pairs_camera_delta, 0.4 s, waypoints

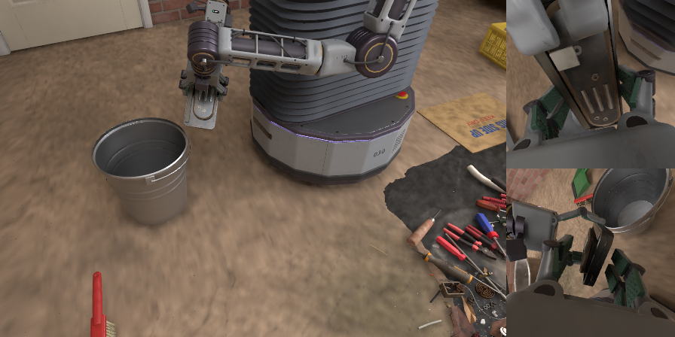R -124 -317 998, -14 99 -2, -12 0 99, 67. L -140 -227 996, -13 22 97, 98 14 11, 89. Camera 930, 0 -72 -70

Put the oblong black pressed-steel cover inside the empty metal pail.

R: position x=+0 y=+2 z=-1 rotation rx=-0.2 ry=-0.1 rz=+0.1 grip=-40 | L: position x=+0 y=-1 z=-1 rotation rx=+0.1 ry=+0.0 rz=+0.0 grip=-10
